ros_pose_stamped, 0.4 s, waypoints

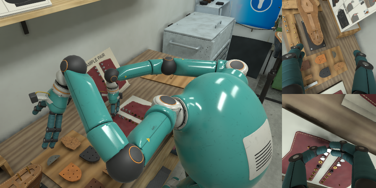R 433 250 859, 0 0 -100, 75 -67 0, 6, tips 0 -13 129, 12 9 129, -12 11 131. L 244 625 1129, 20 54 -82, 98 -7 19, 126, tips 0 75 145, 12 -74 147, -12 -74 147. Base. Camera -338 676 1611, 64 -50 -58, -62 -79 0
right_pose: {position: {x: 0.4334, y: 0.2503, z: 0.8590}, orientation: {x: -0.912, y: -0.409, z: 0.001, w: 0.001}}
right_gripper: {position: 0.0061}
right_thumb: {thumb_x: 0.0000, thumb_y: -0.0130, thumb_z: 0.1292}
right_index: {index_x: 0.0115, index_y: 0.0090, index_z: 0.1293}
right_middle: {middle_x: -0.0115, middle_y: 0.0113, middle_z: 0.1307}
left_pose: {position: {x: 0.2439, y: 0.6253, z: 1.1293}, orientation: {x: -0.679, y: -0.670, z: -0.271, w: 0.129}}
left_gripper: {position: 0.1261}
left_thumb: {thumb_x: 0.0000, thumb_y: 0.0751, thumb_z: 0.1454}
left_index: {index_x: 0.0115, index_y: -0.0741, index_z: 0.1465}
left_middle: {middle_x: -0.0115, middle_y: -0.0741, middle_z: 0.1465}
base: {forward: 0.0000, left: 0.0000, turn_left: 0.000}

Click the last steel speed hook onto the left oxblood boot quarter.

right_pose: {position: {x: 0.4346, y: 0.2507, z: 0.8555}, orientation: {x: -0.913, y: -0.409, z: 0.000, w: 0.002}}
right_gripper: {position: 0.0031}
right_thumb: {thumb_x: 0.0000, thumb_y: -0.0112, thumb_z: 0.1279}
right_index: {index_x: 0.0115, index_y: 0.0089, index_z: 0.1294}
right_middle: {middle_x: -0.0115, middle_y: 0.0085, middle_z: 0.1289}
left_pose: {position: {x: 0.2438, y: 0.6254, z: 1.1293}, orientation: {x: -0.679, y: -0.670, z: -0.271, w: 0.129}}
base: {forward: -0.0001, left: 0.0002, turn_left: 0.000}
